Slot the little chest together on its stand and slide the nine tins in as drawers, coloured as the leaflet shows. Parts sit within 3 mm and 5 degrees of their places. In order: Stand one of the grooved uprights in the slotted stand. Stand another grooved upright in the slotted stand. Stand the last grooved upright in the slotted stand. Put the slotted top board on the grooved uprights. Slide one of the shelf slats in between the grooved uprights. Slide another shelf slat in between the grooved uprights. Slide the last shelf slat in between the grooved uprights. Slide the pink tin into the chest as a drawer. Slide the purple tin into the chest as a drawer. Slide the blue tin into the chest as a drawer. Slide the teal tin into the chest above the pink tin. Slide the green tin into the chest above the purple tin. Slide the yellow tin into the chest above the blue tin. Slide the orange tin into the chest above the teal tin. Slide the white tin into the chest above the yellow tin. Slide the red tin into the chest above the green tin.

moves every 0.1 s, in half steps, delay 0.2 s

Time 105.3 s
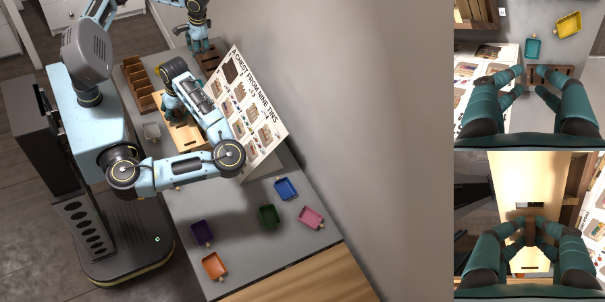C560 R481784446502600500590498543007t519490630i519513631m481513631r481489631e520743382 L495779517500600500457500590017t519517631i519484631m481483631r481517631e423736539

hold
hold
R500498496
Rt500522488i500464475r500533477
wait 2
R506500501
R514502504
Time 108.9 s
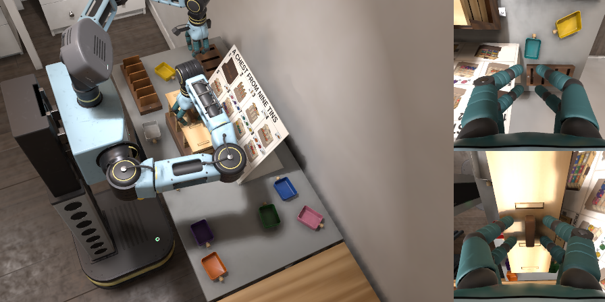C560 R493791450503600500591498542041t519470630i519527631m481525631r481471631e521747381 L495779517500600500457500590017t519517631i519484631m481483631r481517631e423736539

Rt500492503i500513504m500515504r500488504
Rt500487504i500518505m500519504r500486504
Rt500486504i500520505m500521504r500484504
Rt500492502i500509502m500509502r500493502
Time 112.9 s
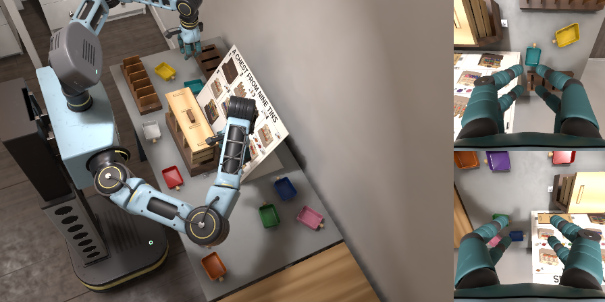C560 R524768400499600500459500591060t519462631i519538631m481538631r481462631e506738331 L486779511500600500457500590017t519517631i519484631m481483631r481517631e415736535

B436494499
B435494500
B435494500
B437494499
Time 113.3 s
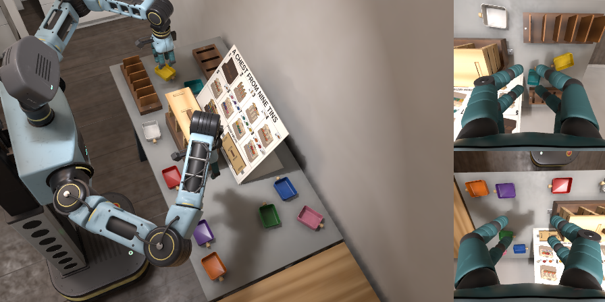C560 R504767388500600500459500591060t519462631i519538631m481538631r481462631e484738319 L466779500500600500457500591017t519517631i519484631m481483631r481517631e394736523

B442495499
B450496500
B458496500
B468497500
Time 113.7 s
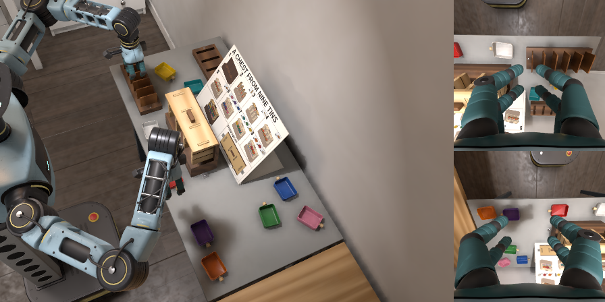C560 R480767374500600500459500591060t519462631i519538631m481538631r481462631e461738305 L443779486500600500458500591017t519517631i519484631m481483631r481517631e371736509

B480498500
hold
hold
hold
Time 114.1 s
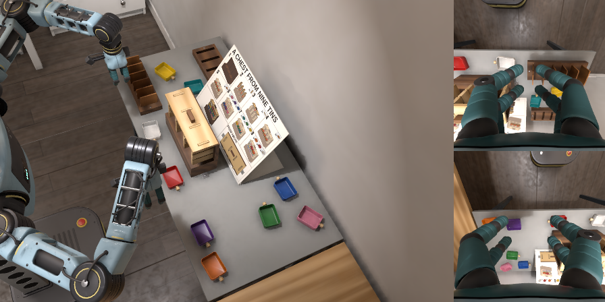C560 R467767367500600500459500591060t519462631i519538631m481538631r481462631e448738299 L430778479501600500458500591017t519517631i519484631m481483631r481517631e359736502

L506512505 B499500500
L509524507
L522548516
L541570529
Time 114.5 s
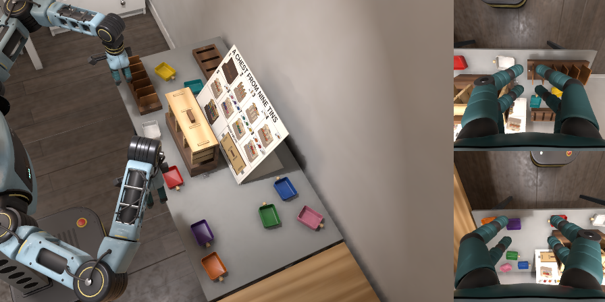C560 R468768368499600500459500591060t519462631i519538631m481538631r481462631e448738298 L431780480500600500458500591017t519517631i519484631m481483631r481517631e358736502

L554592538
L560600541
L556600540
L552594536e550528479
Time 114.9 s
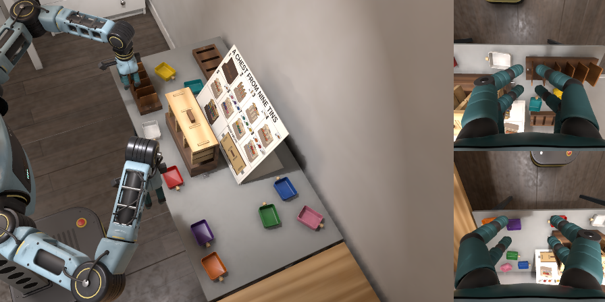C560 R468768368500600500459500591060t519462631i519538631m481538631r481462631e448738298 L438792485499600499458500591017t519517631i519484631m481483631r481517631e362740501

L545580531e547524479
L537564526e536524482
L526544519
L515528512
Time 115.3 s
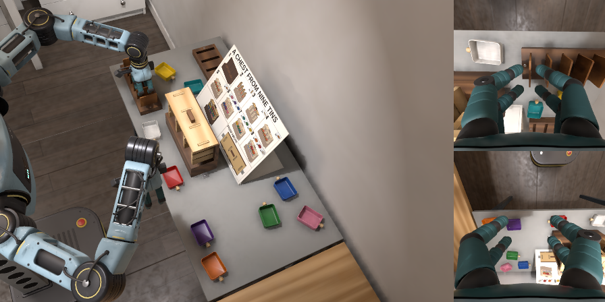C560 R467767367500600500459500591060t519462631i519538631m481538631r481462631e448738298 L447808491499600499458500591017t519517631i519484631m481483631r481517631e371745498

L506514505
hold
L500500500500500500500
hold
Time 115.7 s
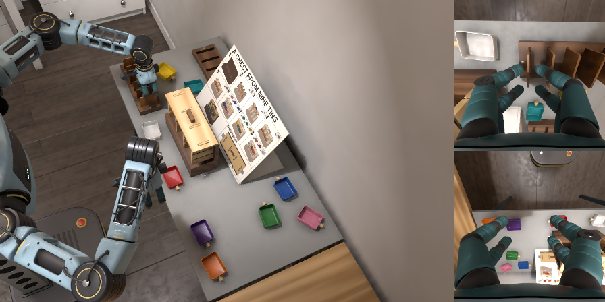C560 R467768367500600500459500591060t519462631i519538631m481538631r481462631e448738298 L450813493500600500458500591017t519517631i519484631m481483631r481517631e374748496

hold
hold
Le500510500
Re502504502 Le500526500
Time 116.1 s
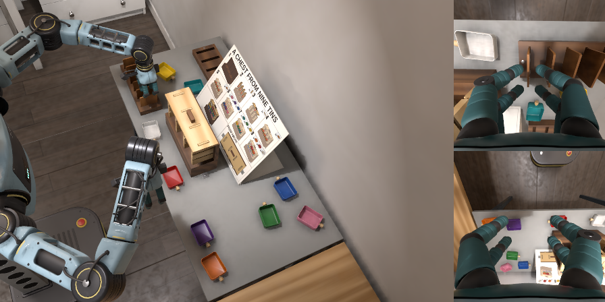C560 R467768367500600500459500591060t519462631i519538631m481538631r481462631e448738298 L450813493500600500458500591017t519517631i519484631m481483631r481517631e374748496

Le502544498
Le502552496
Le501556494
Le501554492
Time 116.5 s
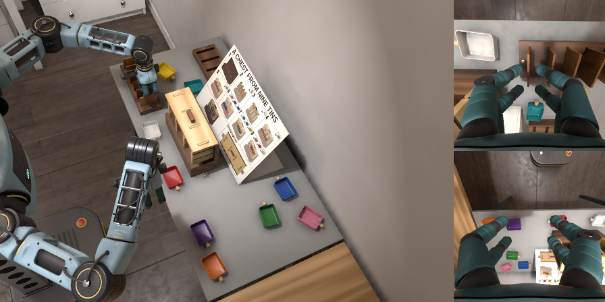C560 R467767367500600500459500591060t519462631i519538631m481538631r481462631e448738298 L450813493500600500458500591017t519517631i519484631m481483631r481517631e374751496

Le503548490
hold
hold
hold
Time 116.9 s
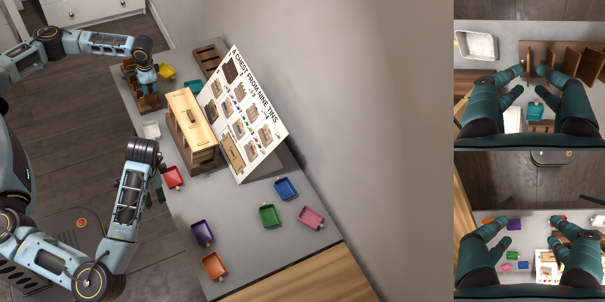C560 R467768367500600500459500591060t519462631i519538631m481538631r481462631e448738298 L450813493500600500458500591017t519517631i519484631m481483631r481517631e374760496

hold
L496508498
L496518496500502498500
L496530496
L496538496t500495500i500505500m500505500r500496500
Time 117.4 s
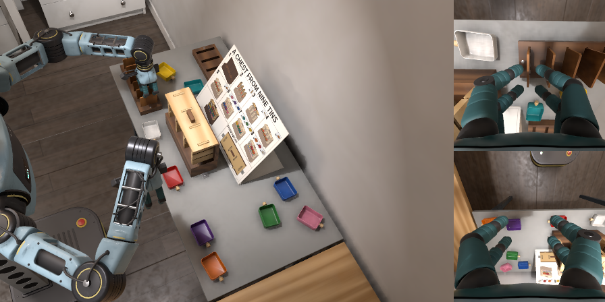C560 R467767367500600500459500591060t519462631i519538631m481538631r481462631e448738298 L450813493500600500458500591017t519517631i519484631m481483631r481517631e374762495

L496534496
L498524498t500494500i500505500m500505500r500496500
L498512498t500494500i500505500m500505500r500496500
Lt500494500i500505500m500505500r500496500
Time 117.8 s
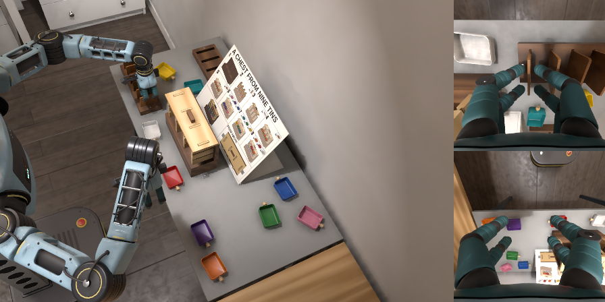C560 R467767367500600500459500591060t519462631i519538631m481538631r481462631e448738298 L450818493500600500458500591013t519514631i519485631m481485631r481515631e373765495

Lt500494500i500505500m500505500r500496500
Lt500499500i500501500m500505500r500496500
Lt500500499m500500499r500496500
Li500500499m500499499r500498500
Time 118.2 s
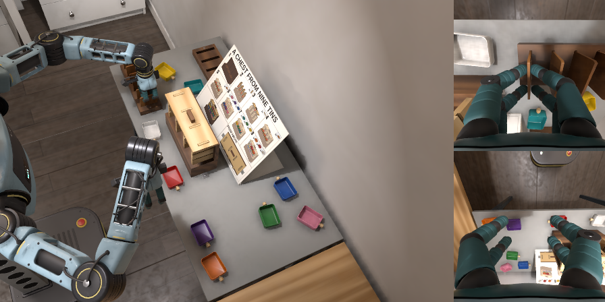C560 R467767367500600500459500591060t519462631i519538631m481538631r481462631e448738298 L450820492500600500458500591001t519508632i519491632m481491631r481510631e373765495

L498496500t500488495i500516493m500515493r500487494
L498490500t500479490i500529484m500529484r500475485
L498480500t500474485i500536475m500536475r500467476
L498472498
L498460498
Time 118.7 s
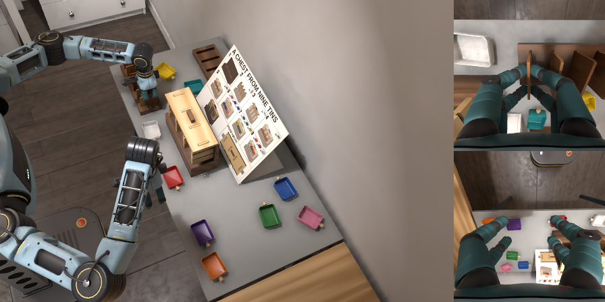C560 R467768367500600500459500591060t519462631i519538631m481538631r481462631e448738298 L450820492500600500458500591000t519506631i519492631m481493631r481507631e373765495

L498452498
L498452500
L498460500
L496476500
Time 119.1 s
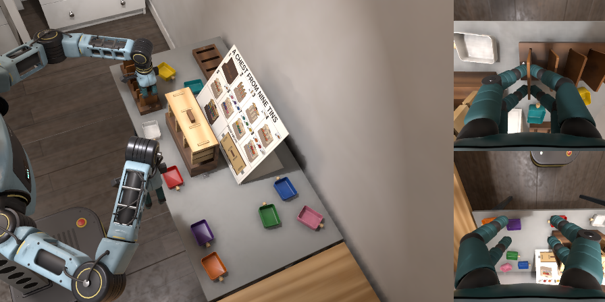C560 R467767367500600500459500591060t519462631i519538631m481538631r481462631e448738298 L450814492501600500458500591000t519506631i519492631m481493631r481507630e373763495

L498488500
hold
L498498500
L498498500502500500500
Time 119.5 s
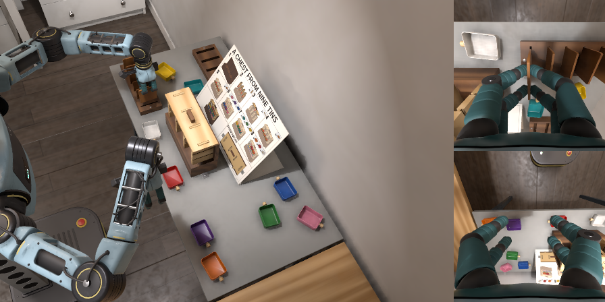C560 R467767367500600500459500591060t519462631i519538631m481538631r481462631e448738298 L450809492501600500458500591000t519506631i519492631m481493631r481507630e373761496

hold
hold
hold
L497500492506506497500
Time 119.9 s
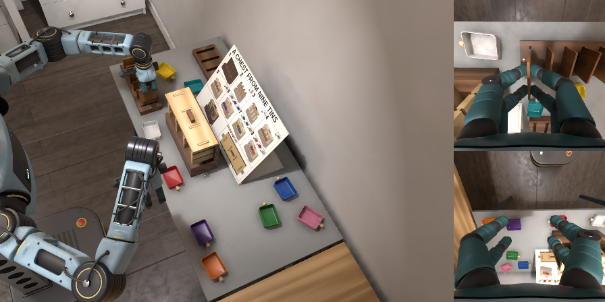C560 R467767367500600500459500591060t519462631i519538631m481538631r481462631e448738298 L450809492500600500458500591000t519506631i519492631m481493631r481507630e373761496

L496500483515512494500
L493502469529524489500
L491500457542534484500
L490502447550540481500
L490502441554544480500
